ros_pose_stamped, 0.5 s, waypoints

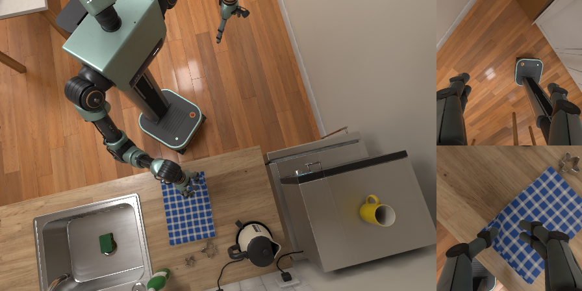R 536 -328 120, 40 -5 -92, 3 -100 7, 35, tips 0 -27 145, 12 25 147, -12 25 147. L 314 326 322, 0 0 -100, 0 -100 0, 126, tips 0 75 145, 12 -74 147, -12 -74 147. Camera 627 -266 1225, -9 14 -99, 85 52 0
right_pose: {position: {x: 0.5359, y: -0.3283, z: 0.1199}, orientation: {x: 0.979, y: 0.023, z: 0.201, w: 0.032}}
right_gripper: {position: 0.0345}
right_thumb: {thumb_x: 0.0000, thumb_y: -0.0269, thumb_z: 0.1452}
right_index: {index_x: 0.0115, index_y: 0.0247, index_z: 0.1469}
right_middle: {middle_x: -0.0115, middle_y: 0.0247, middle_z: 0.1467}
left_pose: {position: {x: 0.3144, y: 0.3263, z: 0.3222}, orientation: {x: -1.000, y: 0.000, z: 0.001, w: 0.000}}
left_gripper: {position: 0.1261}
left_thumb: {thumb_x: 0.0000, thumb_y: 0.0751, thumb_z: 0.1454}
left_index: {index_x: 0.0115, index_y: -0.0741, index_z: 0.1465}
left_middle: {middle_x: -0.0115, middle_y: -0.0741, middle_z: 0.1465}

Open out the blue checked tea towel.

right_pose: {position: {x: 0.5343, y: -0.3181, z: 0.0770}, orientation: {x: 0.989, y: 0.014, z: 0.145, w: 0.024}}
right_gripper: {position: 0.0370}
right_thumb: {thumb_x: 0.0000, thumb_y: -0.0274, thumb_z: 0.1453}
right_index: {index_x: 0.0115, index_y: 0.0261, index_z: 0.1469}
right_middle: {middle_x: -0.0115, middle_y: 0.0273, middle_z: 0.1466}
left_pose: {position: {x: 0.3143, y: 0.3265, z: 0.3223}, orientation: {x: -1.000, y: 0.000, z: 0.000, w: 0.000}}
